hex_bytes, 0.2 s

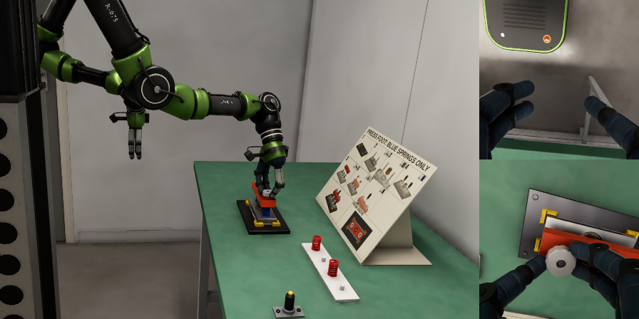R 112 457 1157, -2 100 5, -49 -6 87, 20, tips 0 -20 145, 12 18 146, -12 18 146. L -320 444 1411, 1 100 -5, -14 5 99, 50, tips 0 34 145, 12 -33 147, -12 -33 147. Base. Camera 1366, 2 30 95, 100 -7 0

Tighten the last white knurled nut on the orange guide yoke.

80A7FD8047F77B2D97F4D8008008008008008008008008008008008008008008009B8800800800800800800800800800800800800
